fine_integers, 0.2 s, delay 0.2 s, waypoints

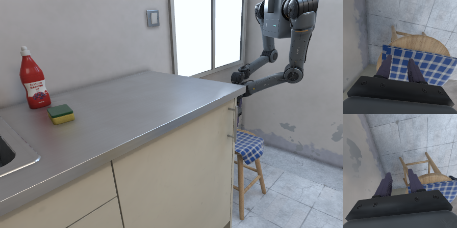R 240 -119 570, 0 0 -100, -71 71 0, 44. L 305 50 504, 0 0 -100, -70 71 0, 44. Base. Camera 688 1503 1203, 1 -93 -38, -100 1 -7
23980,-11885,57008,-12017,29011,-13,4414,30477,4995,50410,-11894,29046,-31,4415,0,0,0

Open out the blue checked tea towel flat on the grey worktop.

23935,-11811,57045,-12017,29011,4,4414,30465,4754,50491,-11729,29109,-16,4415,6,20,-1
